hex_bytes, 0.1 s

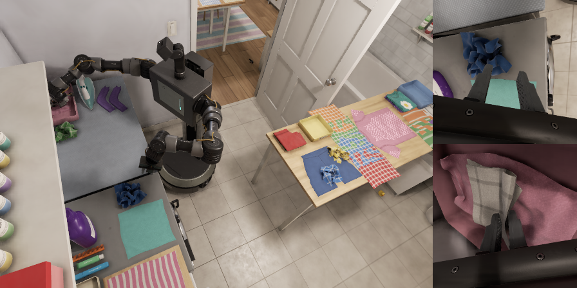R -986 1363 1209, -45 79 42, 58 62 -53, 12. L -258 1206 613, -31 95 -1, 95 31 3, 38. Base. Camera 2238, 8 83 56, 100 -9 0

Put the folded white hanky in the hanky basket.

7FE7F17ED800800800C79800800800800800800A7D800800800
